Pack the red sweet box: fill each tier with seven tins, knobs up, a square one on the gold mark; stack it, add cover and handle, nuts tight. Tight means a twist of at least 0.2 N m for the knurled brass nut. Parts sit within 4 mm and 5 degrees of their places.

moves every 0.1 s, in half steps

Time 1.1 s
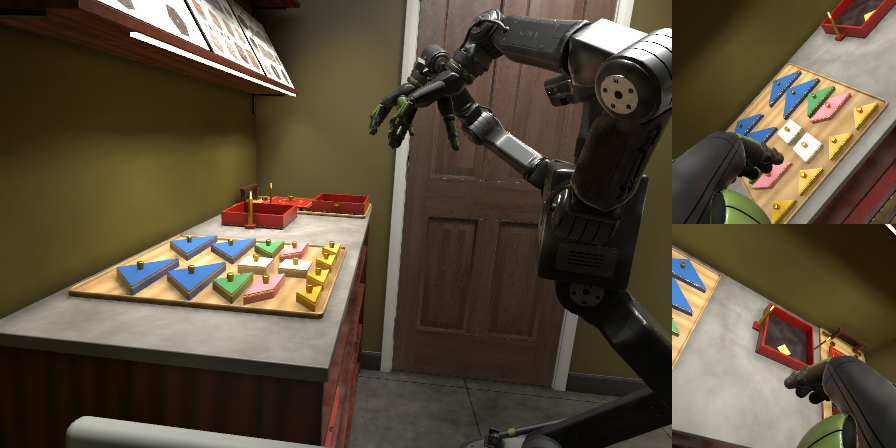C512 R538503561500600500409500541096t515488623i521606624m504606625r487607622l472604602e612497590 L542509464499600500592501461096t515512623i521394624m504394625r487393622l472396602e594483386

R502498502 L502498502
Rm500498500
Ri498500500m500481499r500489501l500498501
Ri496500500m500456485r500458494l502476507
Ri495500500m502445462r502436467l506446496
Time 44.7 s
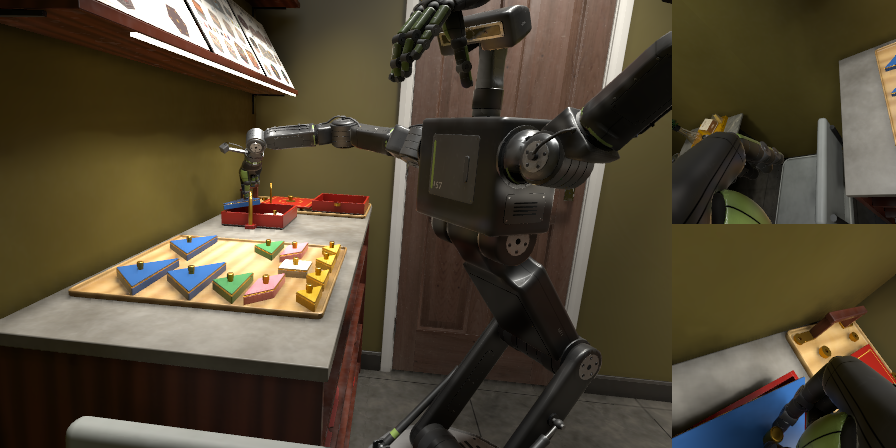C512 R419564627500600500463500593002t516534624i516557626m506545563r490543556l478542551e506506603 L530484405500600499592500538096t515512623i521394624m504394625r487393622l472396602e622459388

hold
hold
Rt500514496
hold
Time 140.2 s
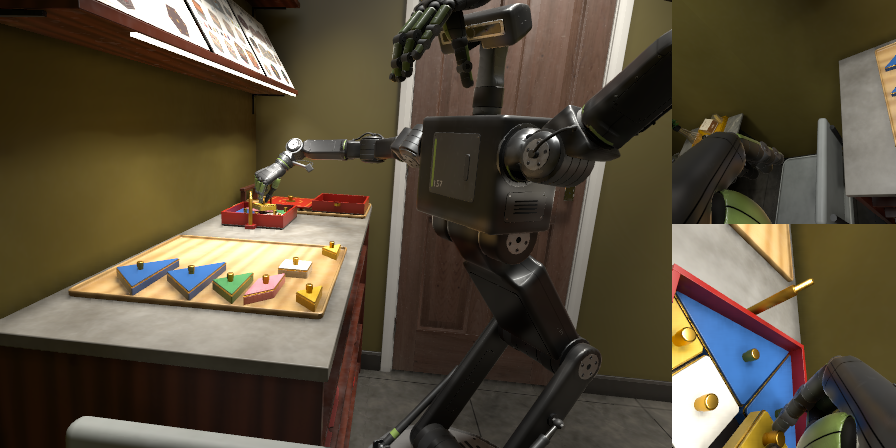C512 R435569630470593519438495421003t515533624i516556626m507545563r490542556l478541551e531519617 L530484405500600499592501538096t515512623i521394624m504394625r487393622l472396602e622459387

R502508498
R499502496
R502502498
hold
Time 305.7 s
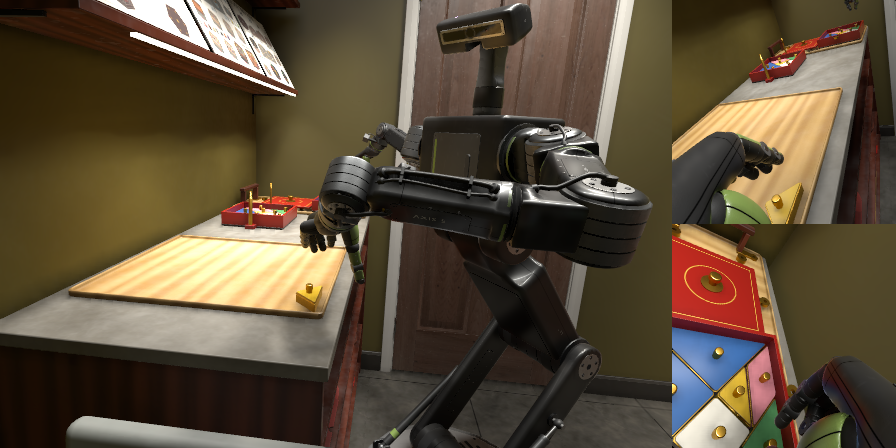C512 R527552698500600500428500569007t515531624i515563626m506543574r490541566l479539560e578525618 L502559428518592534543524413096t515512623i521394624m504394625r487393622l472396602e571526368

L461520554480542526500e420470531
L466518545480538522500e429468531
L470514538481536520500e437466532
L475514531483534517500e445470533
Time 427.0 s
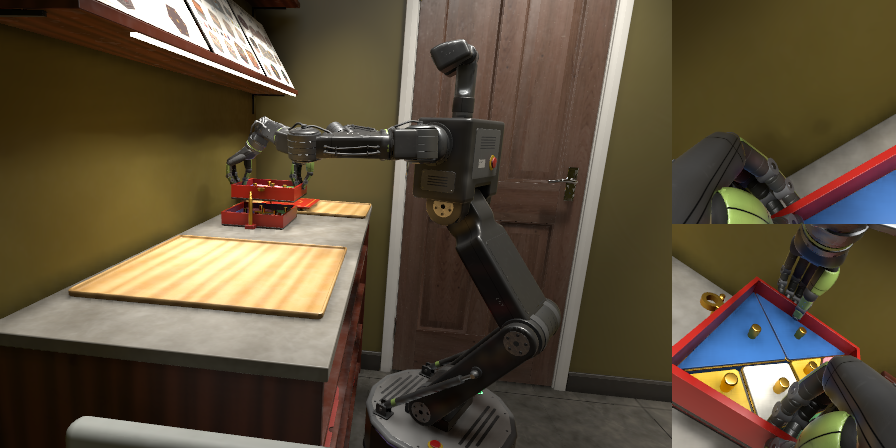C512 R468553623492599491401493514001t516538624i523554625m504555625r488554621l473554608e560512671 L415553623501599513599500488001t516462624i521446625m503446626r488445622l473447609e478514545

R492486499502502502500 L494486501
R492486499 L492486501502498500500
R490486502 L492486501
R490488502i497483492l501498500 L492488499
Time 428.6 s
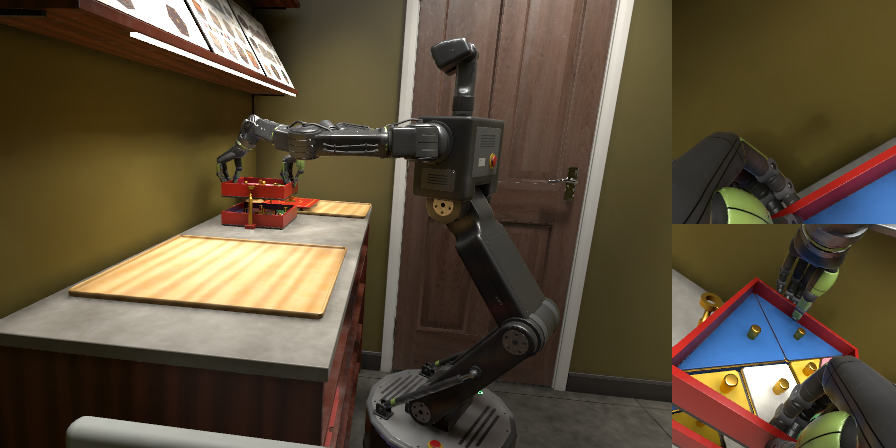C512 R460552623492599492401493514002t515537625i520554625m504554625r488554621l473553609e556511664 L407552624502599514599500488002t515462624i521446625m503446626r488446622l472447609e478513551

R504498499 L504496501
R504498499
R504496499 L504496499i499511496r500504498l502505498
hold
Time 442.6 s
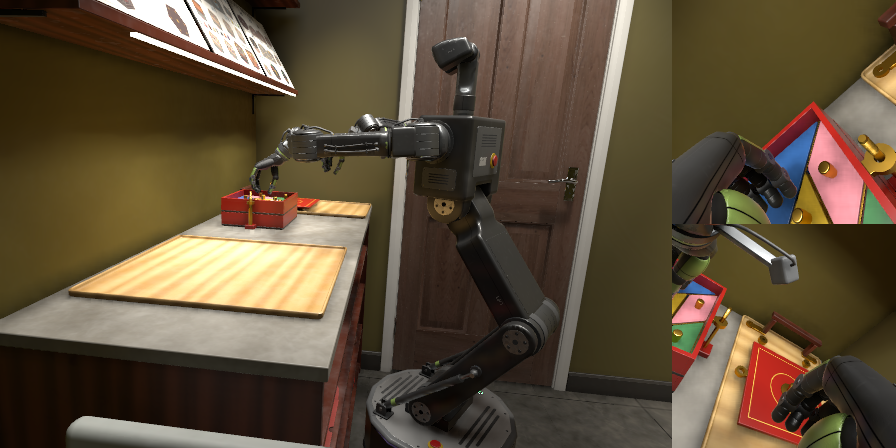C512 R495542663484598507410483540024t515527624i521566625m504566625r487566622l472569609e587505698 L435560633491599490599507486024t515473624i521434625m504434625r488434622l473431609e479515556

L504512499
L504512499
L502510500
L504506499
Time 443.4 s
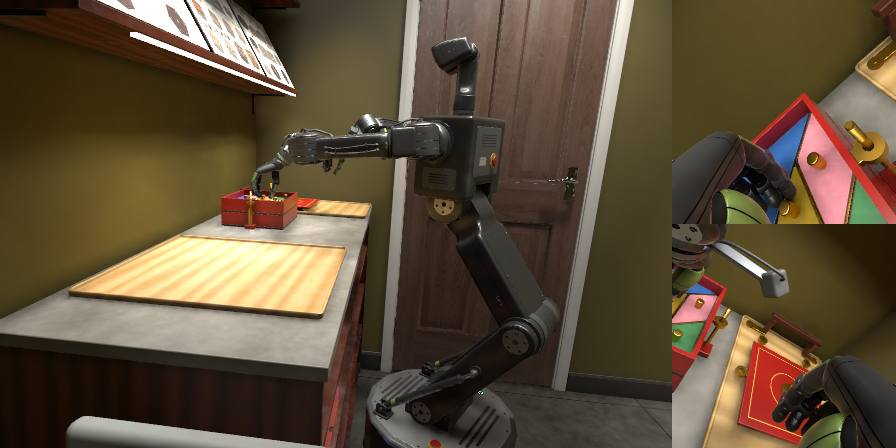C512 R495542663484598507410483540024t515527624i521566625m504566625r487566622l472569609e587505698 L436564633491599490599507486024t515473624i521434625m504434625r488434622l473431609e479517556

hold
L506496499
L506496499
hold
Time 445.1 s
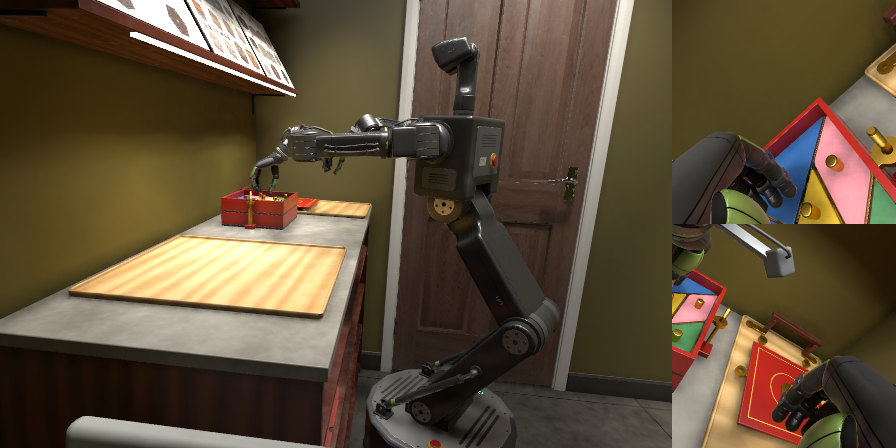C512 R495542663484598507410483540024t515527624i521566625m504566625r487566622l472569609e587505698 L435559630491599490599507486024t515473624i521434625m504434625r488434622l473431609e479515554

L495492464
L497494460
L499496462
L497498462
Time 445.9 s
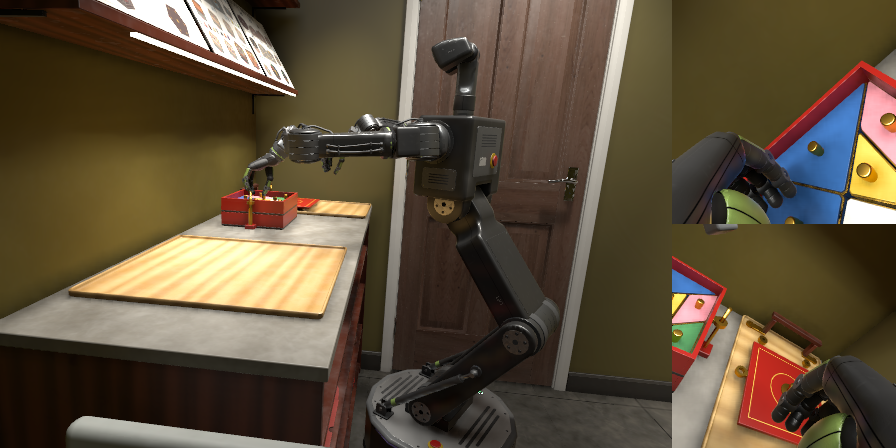C512 R495542663484598507410483540024t515527624i521566625m504566625r487566622l472569609e587505698 L432559613491599490599507486024t515473624i521434625m504434625r488434622l473431609e479515538

L500502480
L502504489
L501508496
L502512500
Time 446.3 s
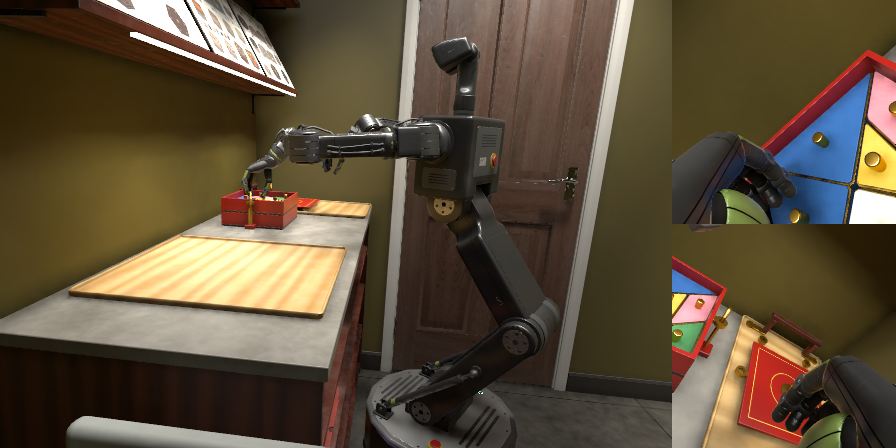C512 R495542663484598507410483540024t515527624i521566625m504566625r487566622l472569609e587505698 L432561611491599490599507486024t515473624i521434625m504434625r488434622l473431609e479515536

L504512499
L504510499
L504508499
L504506499
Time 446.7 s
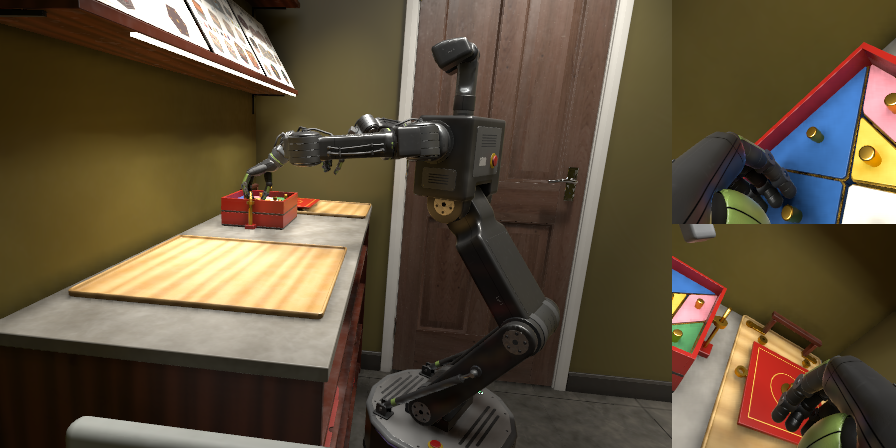C512 R495542663484598507410483540024t515527624i521566625m504566625r487566622l472569609e587505698 L432564611491599490599507486024t515473624i521434625m504434625r488434622l473431609e479517535

L506502499
L508500499
L508500501
L508500501
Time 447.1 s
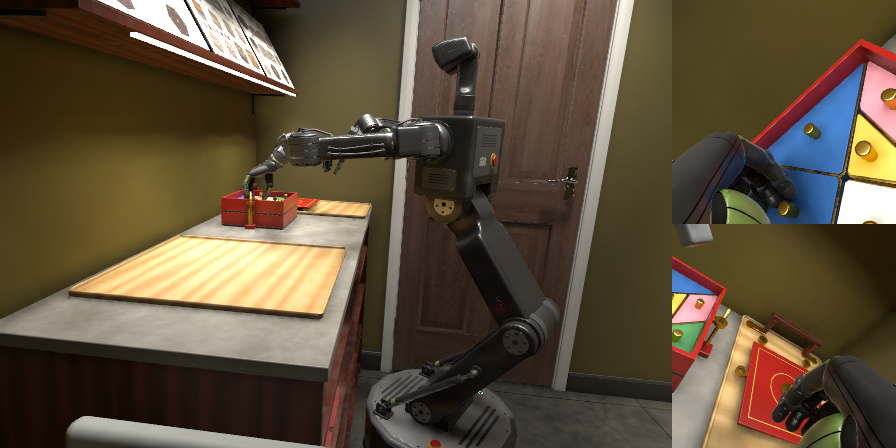C512 R495542663484598507410483540024t515527624i521566625m504566625r487566622l472569609e587505698 L433564611491599490599507486024t515473624i521434625m504434625r488434622l473431609e479517535

L508498501
hold
L506496499
hold
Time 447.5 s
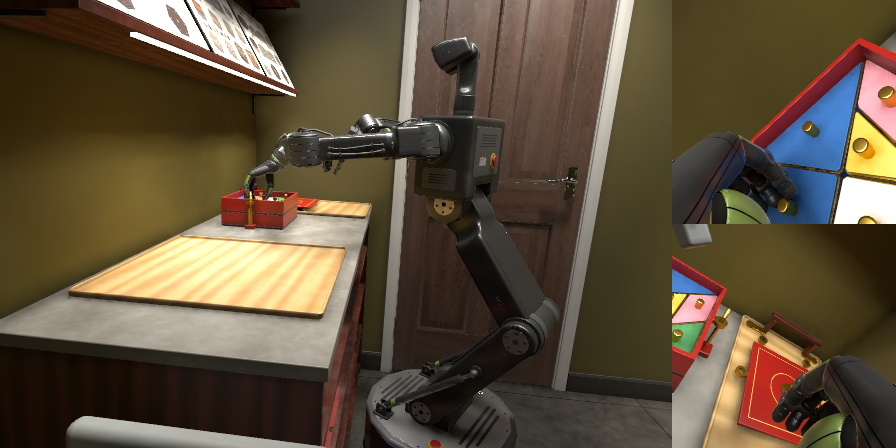C512 R495542663484598507410483540024t515527624i521566625m504566625r487566622l472569609e587505698 L434564611491599490599507486025t515473624i521434625m504433626r488434622l473431609e479517535

hold
hold
R502498502 L500496502m501500499
R499500504 L496492503
R495502507 L496486503
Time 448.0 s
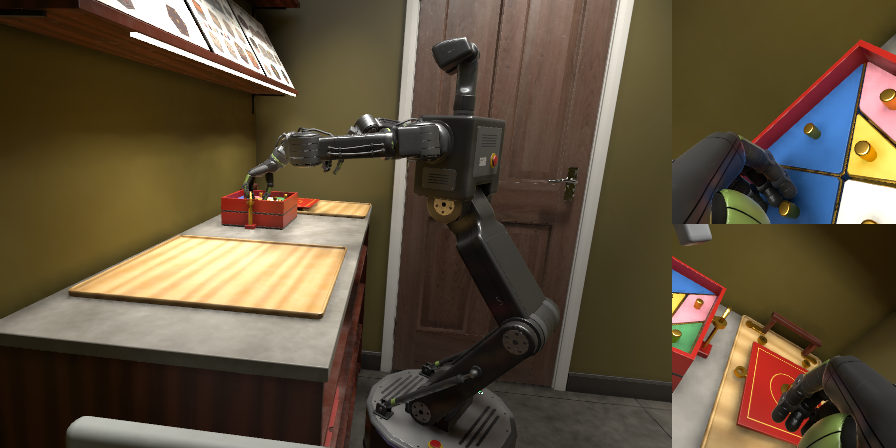C512 R494542664484598507410483540024t515527624i521566625m504566625r487566622l472569609e587505698 L433564611491599490599507486025t515473624i521434625m505434625r488434622l473431609e479517535

R491502508500498500500 L500480500
R488502510 L502474500m499500501
R484504515e495498497 L502470500
R481504518500498500500 L506468499500502502500e498482500
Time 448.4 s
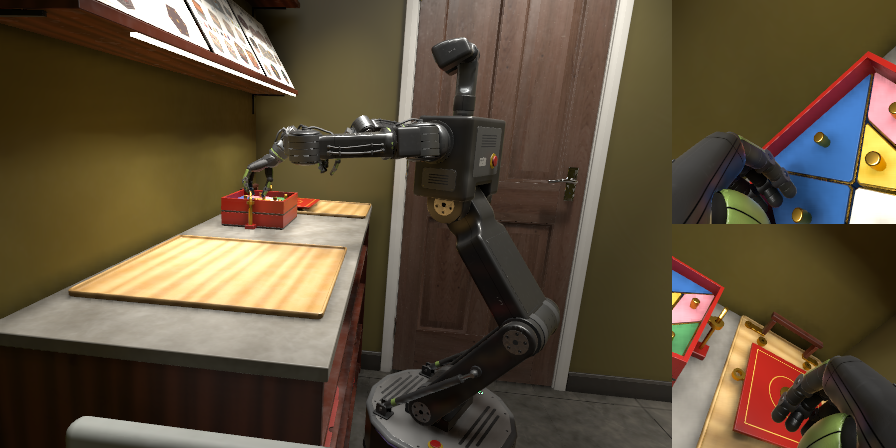C512 R491544666484599507409483539024t515527624i521566625m504566625r487566622l472569609e586505697 L433559611491599490599507486025t515473624i521434625m504433626r488434622l473431609e479515535

R479504518 L510468498502502502500
R479506518498498500500 L514464497504504501500
R477508520498498500500 L520464496505506503500
R474508523500498500500 L522468496505506503500
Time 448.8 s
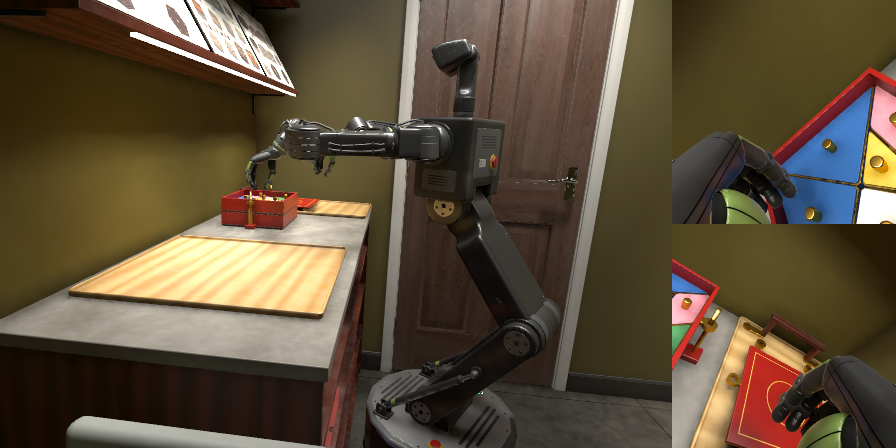C512 R485545671485599506409484537024t515527624i521566625m504566625r487566622l472569609e584506696 L436552611489599494598510483025t515473624i521434625m504433626r488434622l473431609e479512532

R471508522500498500500 L524472498507506503500
R473508521500496500500 L524476496507506503500
R474510523 L528480495505508503500
R474508525500498500500e481502487 L530482495503510504500
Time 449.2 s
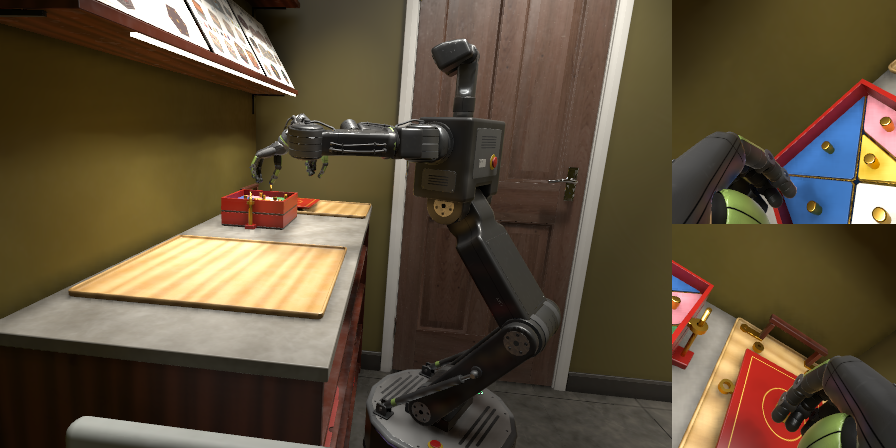C512 R478548675486599505408485535024t515527624i521566625m504566625r487566622l472569609e581508694 L441548610486599498597513478025t515473624i521434625m504433626r488434622l473431609e480511528

R474508523500498500500e479500486 L531482492503512504500
R474506523500498500500 L533482492505512503500
R473508521500498500500 L535482492505514503500
R477508518500498500500 L535486490505514503500
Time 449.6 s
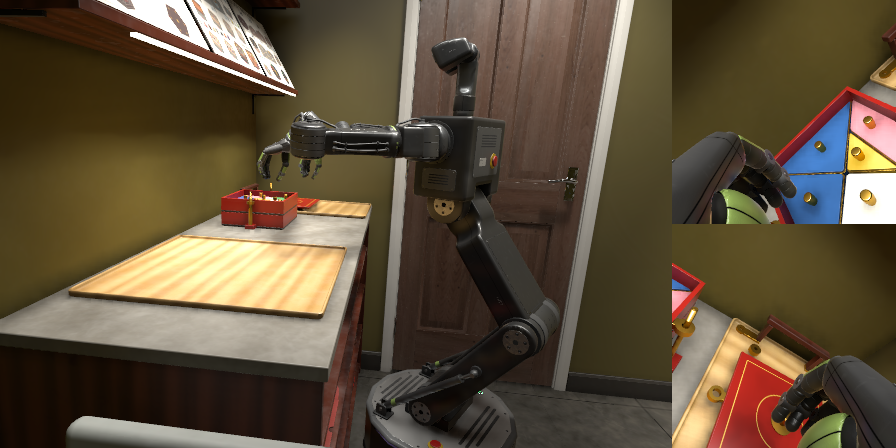C512 R472550680487599505407486534024t515527624i521566625m504566625r487566622l472569609e577509691 L447544608484599503594516469025t515473624i521434625m504433626r488434622l473431609e482510522

R479506518500498500500 L535486490503512504500
R481504518500498500500 L535486492503512504500
R484504515500498500500 L531488492503512504500
R488502512 L527490493503510504500
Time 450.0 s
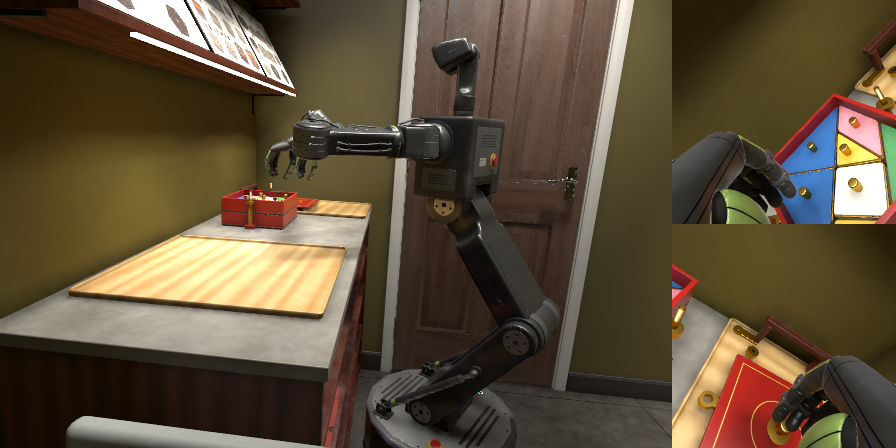C512 R468552684487599505406486532024t515527624i521566625m504566625r487566622l472569609e574510688 L453542607481598507590520461025t515473624i521434625m504433626r488434622l473431609e484510516

R490502510 L523492494502508502500
R493500507 L517494495502506502500
R497500505 L509496496500504502500
L506496499
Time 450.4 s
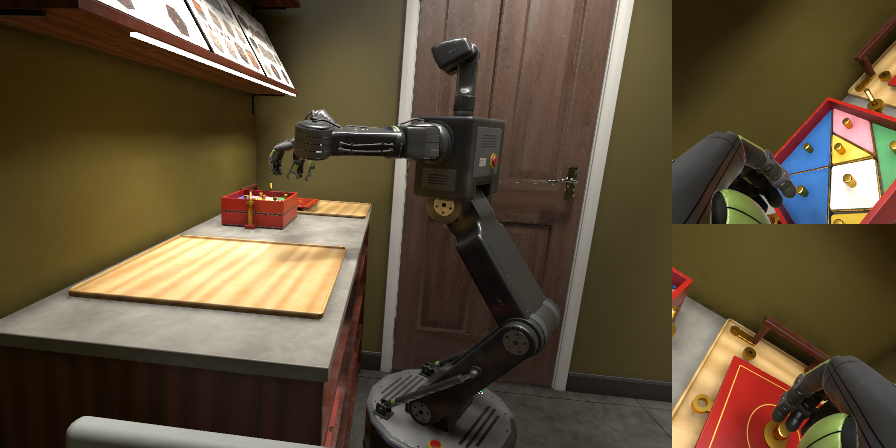C512 R466552685487599504406486532024t515527624i521566625m504566625r487566622l472569609e572511686 L456541606480598508588522458025t515473624i521434625m504433626r488434622l473431609e485510513

R502498500500498500500 L504496501500502500500
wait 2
R504498501
hold
R507498503 B500500501
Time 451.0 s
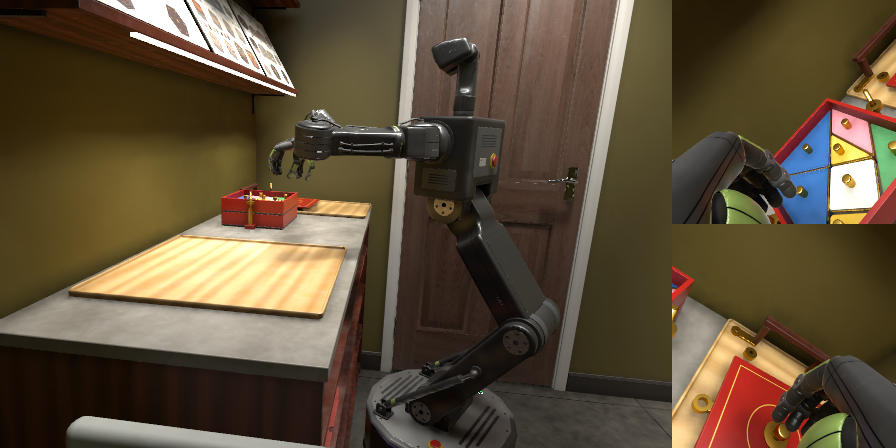C512 R466552685487599504406486531024t515527624i521566625m504566625r487566622l472569609e572511686 L456541606480598509588521457025t515473624i521434625m504433626r488434622l473431609e485510513

R507496503500502500500 B500500502
R507496507 B500500503
R509498506 B500500504
R510498508500502502500 B500499505
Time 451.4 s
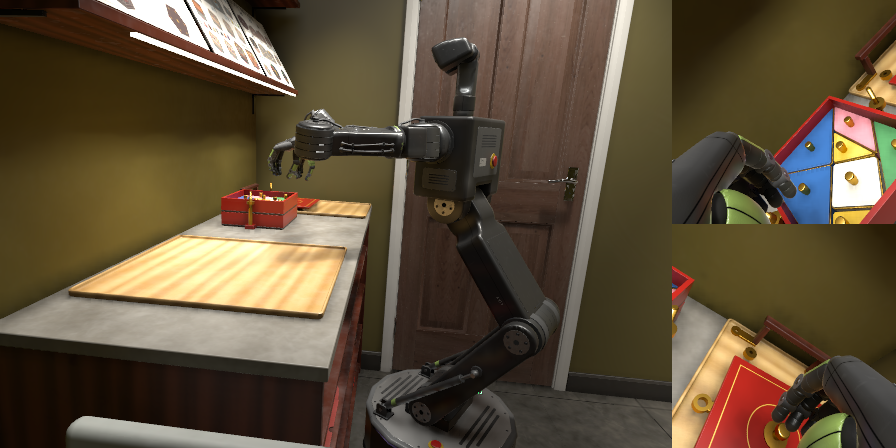C512 R466552685487599504406486532024t515527624i521566625m504566625r487566622l472569609e572511687 L456541604480598509588521458025t515473624i521434625m504433626r488434622l473431609e486510512

R512498510 B500499506
R512498512500502500500 B500499506
R512498512500504500500 B500500507
R514498512500504500500 B500499508
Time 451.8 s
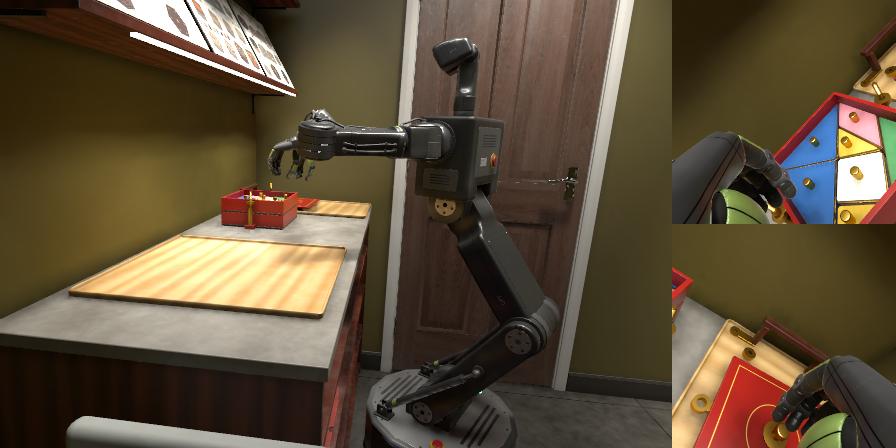C512 R466552685486599505406486532024t515527624i521566625m504566625r487566622l472569609e572511688 L456541602480598508589521460025t515473624i521434625m504433626r488434622l473431609e487510510

R517498513500504500500 B500499509
R517498517500504500500 B500499509
R518498519500504500500 B500499510
R518498519500504500500e510494510 B501499511
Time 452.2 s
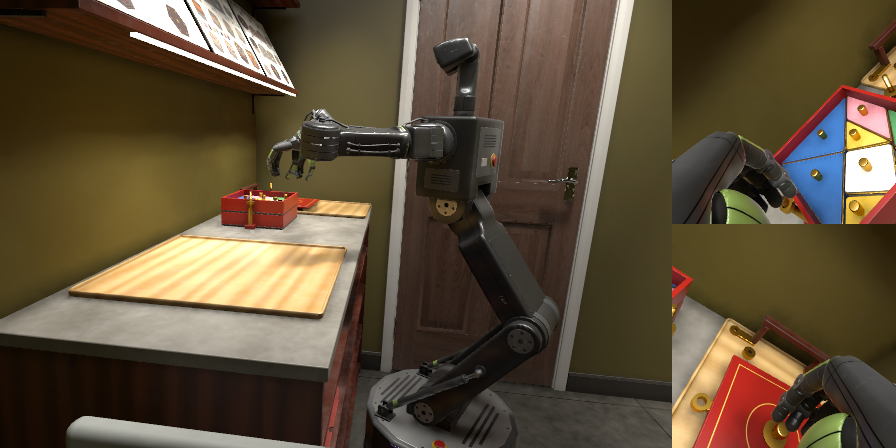C512 R466552685487599505406486532024t515527624i521566625m504566625r487566622l472569609e572511690 L455541598480598508590521463025t515473624i521434625m504433626r488434622l473431609e489510507

R520496519500504500500 B501499512
R520496523500506500500 B500499512
R521496525498506500500 B500499513
R523496524500506500500 B500499514
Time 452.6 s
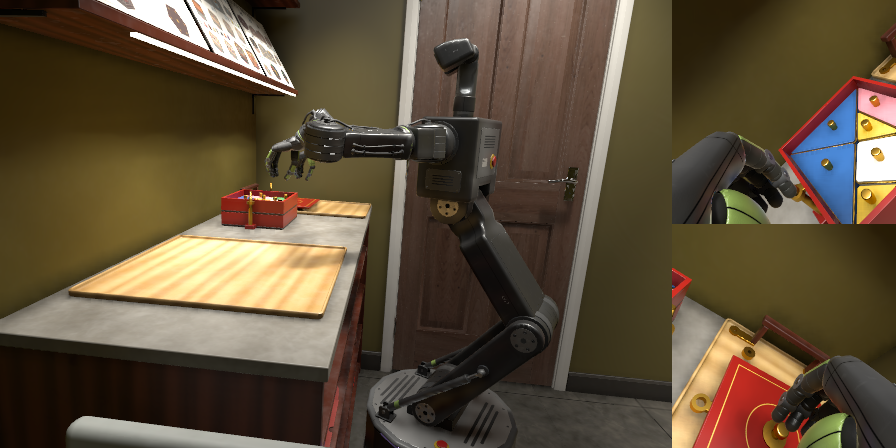C512 R466552685487599504406486532024t515527624i521566625m504566625r487566622l472569609e571510693 L455541593480598507592521466025t515473624i521434625m504433626r488434622l473431609e492511504

R523498524500506500500 B500499515
R525498526500506500500 B500499516
R525498528500506500500 B500499516
R526498530500506500500 B500498517
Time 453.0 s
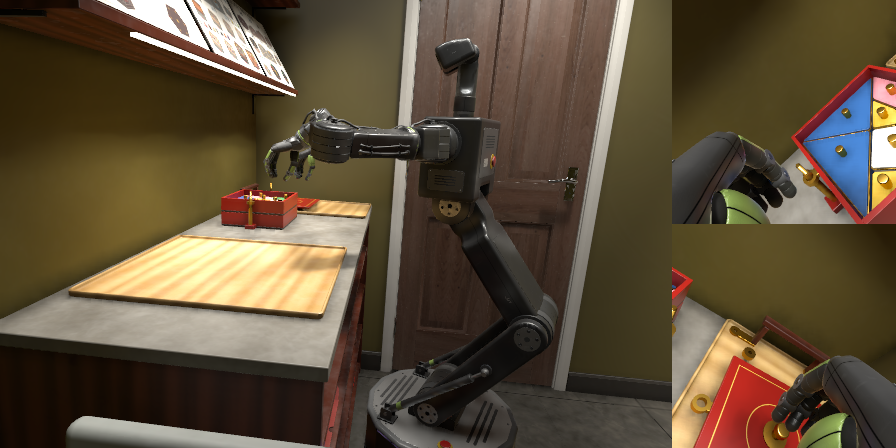C512 R466552685487599505406486532024t515527624i521566625m504566625r487566622l472569609e571511695 L455541587479598506593521470025t515473624i521434625m504433626r488434622l473431609e496511499

R528498529500506500500 B500498517
R530498531500508500500 B501498518
R529498533500508500500e519494517 B501499518
R528498531500508500500 L502498500 B500498519
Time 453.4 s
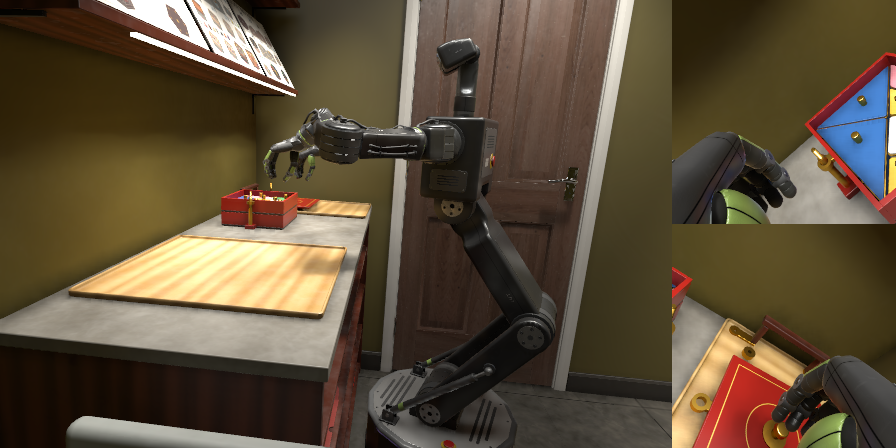C512 R466552685487599505406486532024t515527624i521566625m504566625r487566622l472569609e570510699 L455541580479598505594522475025t515473624i521434625m504433626r488434622l473431609e501510494

R530498533500508500500 B500498520
R532498533500508500500 B500498521
R533498537500508500500 B500499521
R531498537500508500500 B500498521
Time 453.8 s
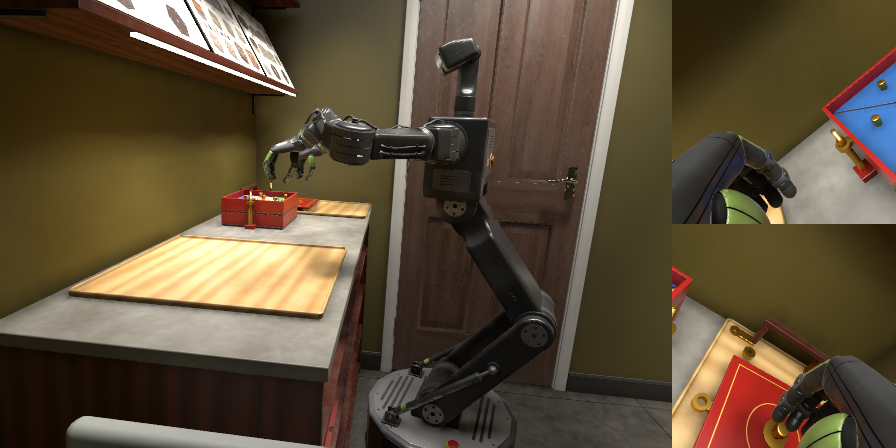C512 R466552685486599505406486532024t515527624i521566625m504566625r487566622l472569609e569510702 L456541571479598503596522482025t515473624i521434625m504433626r488434622l473431609e507510489

R531498537500508500500 B501498521
R534498539500510500500 B501498522
R536498540500510500500e530494521 B500498523
R536498538500508500500 B500498523
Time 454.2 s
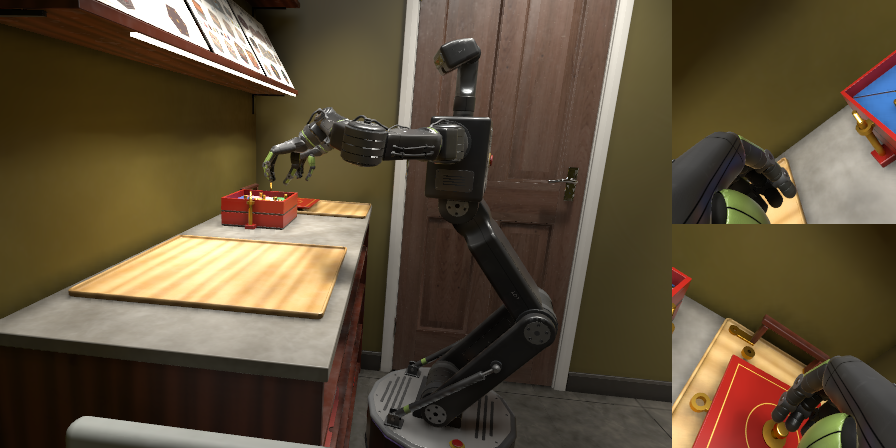C512 R466552685486599505406486532024t515527624i521566625m504566625r487566622l472569609e568510705 L457541562479598502597521488025t515473624i521434625m504433626r488434622l473431609e514510484

R536496540500508500500 B500498523
R536498540500510498500 B501498523
R534498541500510498500 B501498524
R534498542500510500500 B500498524
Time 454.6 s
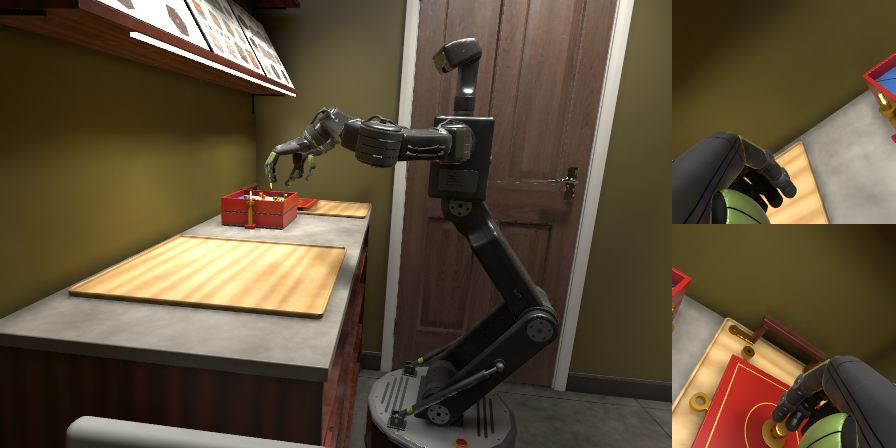C512 R466552686487599505406486532024t515527624i521566625m504566625r487566622l472569609e566510708 L459541553479598500598521495025t515473624i521434625m504433626r488434622l473431609e521510479

R536500542500510500500 B500498525
R540498539500510500500 B500498525
R538498542500510500500 B500497525
R536498542500510500500e534494520 B500497525
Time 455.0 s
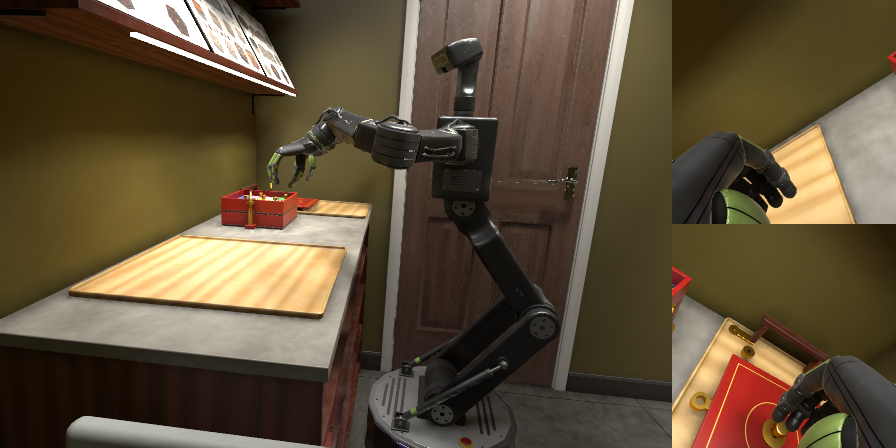C512 R467552686487599505406486532024t515527624i521566625m504566625r487566622l472569609e565511711 L463541543479598499598521502025t515473624i521434625m504433626r488434622l473431609e530510474

R537498544500510500500 B501498525
R539498544500510500500 B501498525
R538498542500510500500 B501498525
R538498542500510500500 B500498526
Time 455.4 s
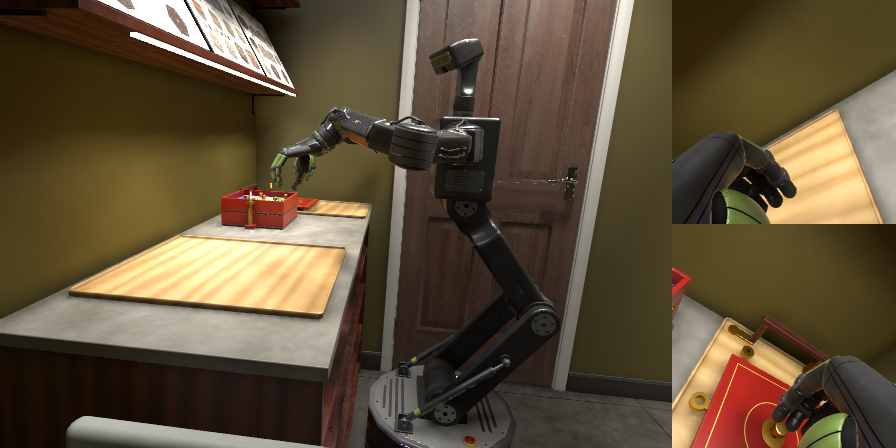C512 R466552686486599505406486532024t515527624i521566625m504566625r487566622l472569609e564510714 L466541533479598497597521510025t515473624i521434625m504433626r488434622l473431609e539510470

R538498542500510500500 B500498526
R538498542500510498500 B500498526
R539498544500510498500 B501497526
R537498544500510500500 B501497525
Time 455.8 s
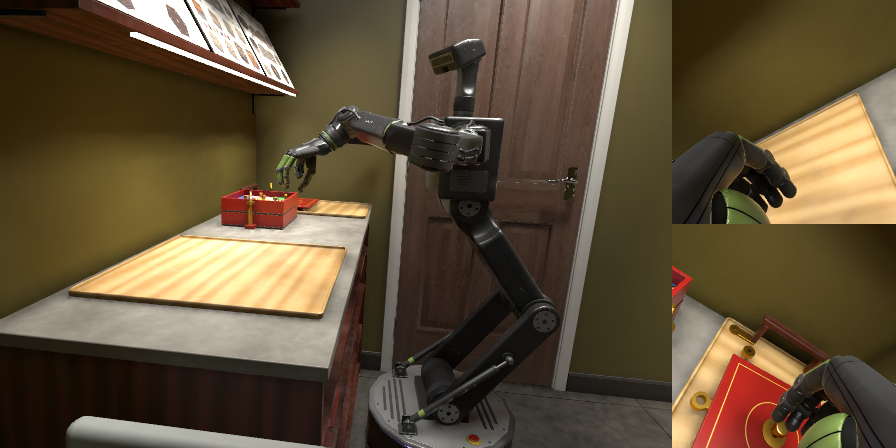C512 R466552686487599505406486532024t515527624i521566625m504566625r487566622l472569609e563510716 L471541524479598495596522517025t515473624i521434625m504433626r488434622l473431609e548510466

R537498544500510500500 B500498525
R539498544500512500500 B500498525
R540496539500512500500 B500498526
R538496542500510500500 B501498526
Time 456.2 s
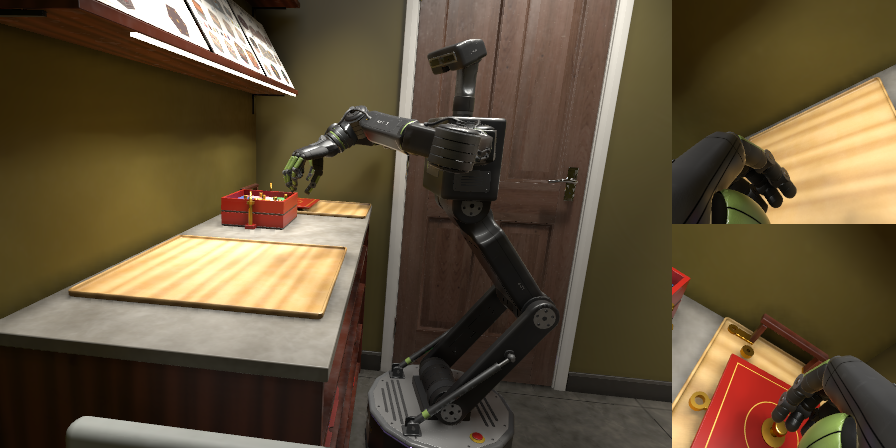C512 R467552686487599504407486533024t515527624i521566625m504566625r487566622l472569609e562510718 L476541516479598494595521524025t515473624i521434625m504433626r488434622l473431609e557510463

R536498542500510500500 B501498525
R534500541500510500500 B500498524
R536500540500510500500 B500498524
R538496540500510500500 B500497524
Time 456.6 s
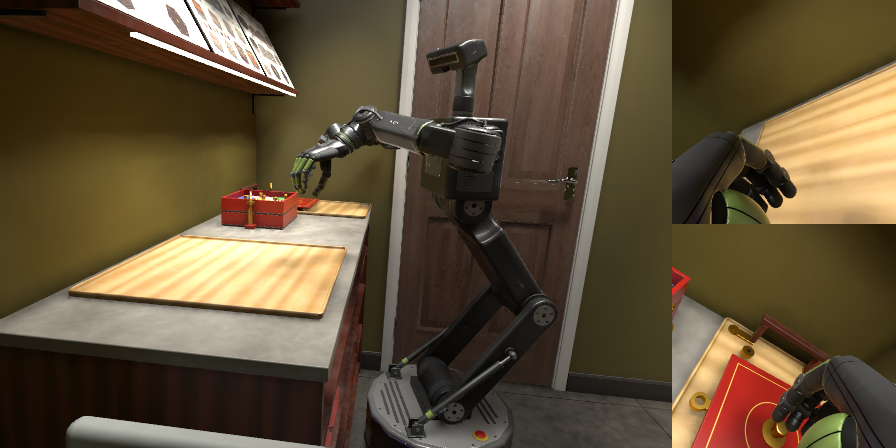C512 R467552686486599504407486533024t515527624i521566625m504566625r487566622l472569609e561510719 L482541507480598492592521532025t515473624i521434625m504433626r488434622l473431609e567510461

R536496540500510500500 B500497524
R534498541500508498500 B500498524
R534498539500508500500 B501498524
R533498537500510500500 B501498523
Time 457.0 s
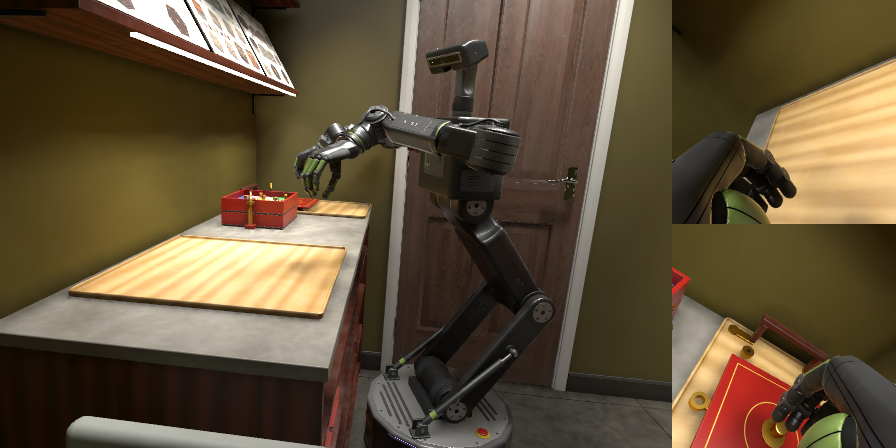C512 R466552686486599504406486532024t515527624i521566625m504566625r487566622l472569609e560510720 L488541500480598491590522538025t515473624i521434625m504433626r488434622l473431609e576510460

R533498537500510500500 B500498522
R533498537500508500500 B500498522
R535496536500508500500 B500498522
R533498535500508500500 B501498521
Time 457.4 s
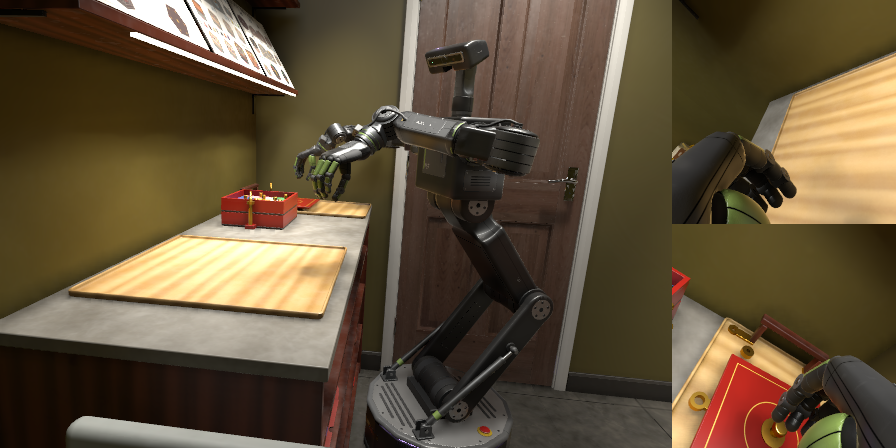C512 R467552686486599504406486533024t515527624i521566625m504566625r487566622l472569609e560509721 L494541493481598490587522544025t515473624i521434625m504433626r488434622l473431609e584510460

R530498533500508500500 B501498521
R529498533502508500500 B500499520
R529498533502508500500 B500499520
R530498531500508500500e534504508 B500498519
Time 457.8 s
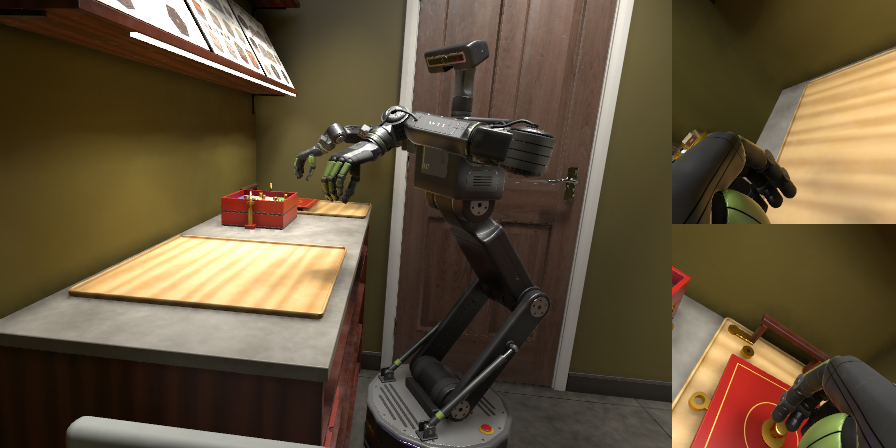C512 R466552686486599505406486532024t515527624i521566625m504566625r487566622l472569609e560508721 L500541487482598488584521549025t515473624i521434625m504433626r488434622l473431609e592510459

R530498529500508500500e534506508 B500498519
R528498531500508498500 B500498518
R526496530500508500500 B501499517
R523498528500506500500 B501499516
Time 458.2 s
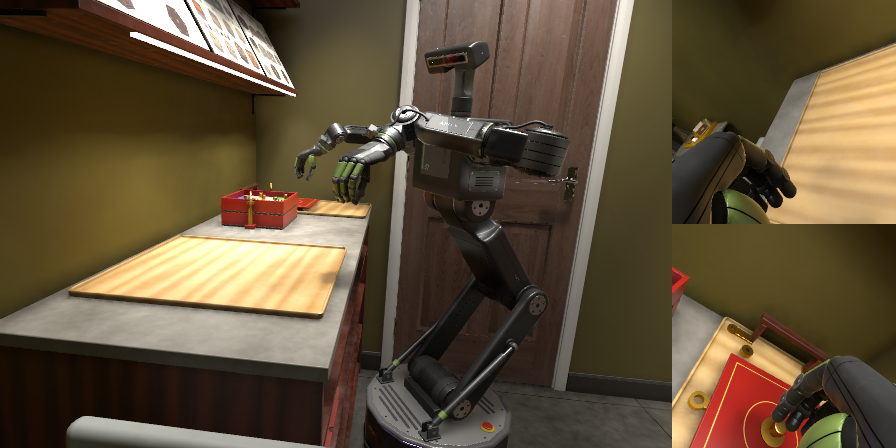C512 R467552686486599504407486533024t515527624i521566625m504566625r487566622l472569609e560509721 L506541483482598487582522554025t515473624i521434625m504433626r488434622l473431609e599511460

R523498524500506500500 B500499516
R523498524500506500500 B500498516
R523498524500506500500 B500498515
R523498524500506500500 B500499514
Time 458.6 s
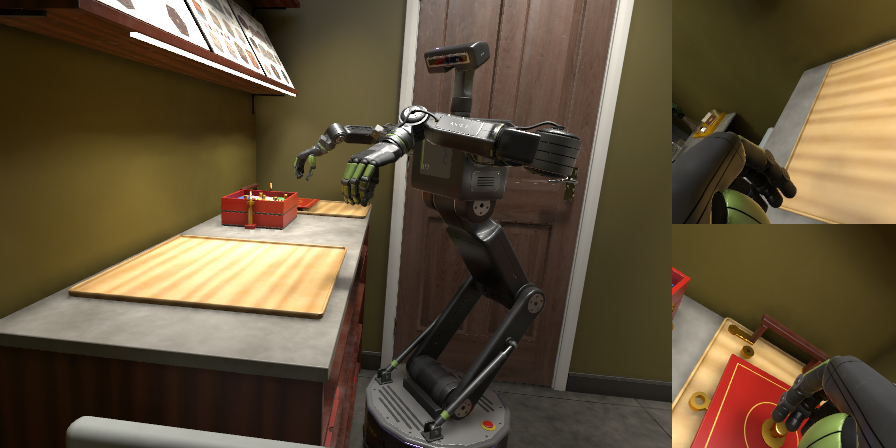C512 R467552686487599504407486533024t515527624i521566625m504566625r487566622l472569609e560509720 L510541479483598487579522557025t515473624i521434625m504433626r488434622l473431609e605511460

R520498523500506500500 B500499513
R518498519500504500500 B500499512
R517498517500504500500e521506502 B500499512
R517498517500504500500 B500499511
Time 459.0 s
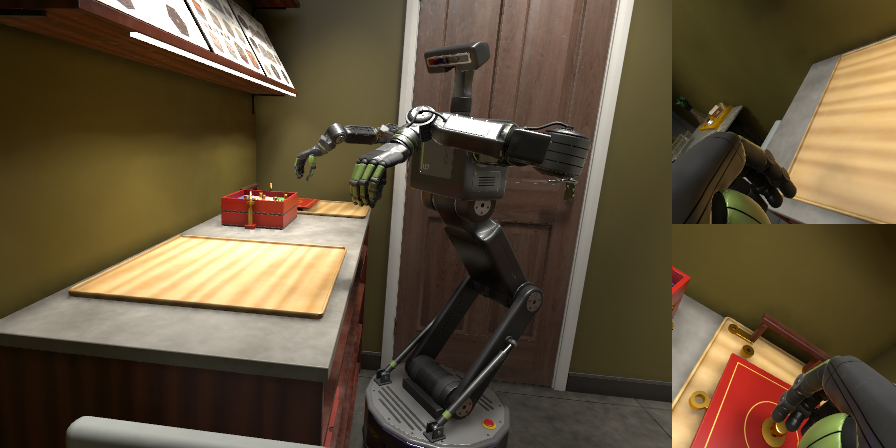C512 R467552686486599504406486532024t515527624i521566625m504566625r487566622l472569609e561509720 L515541476484598486577522560025t515473624i521434625m504433626r488434622l473431609e610511461

R515496516500504500500 B501499510
R513498516500504500500 B501499509
R513500514500504500500 B500499509
R512498512 B500499508
